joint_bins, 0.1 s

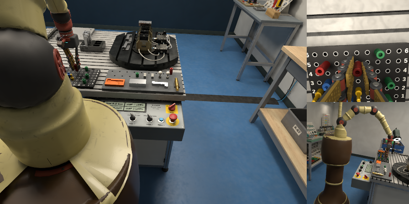R joints -6 42 31 68 0 39 20, 704 75 958, 0 0 -100, -23 -97 0, 16. Torso joints 410. Base. Camera -250 -154 1505, 72 -18 -67, -21 -98 4

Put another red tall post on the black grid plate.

128 128 128 128 128 128 128 1 128 128 128 128
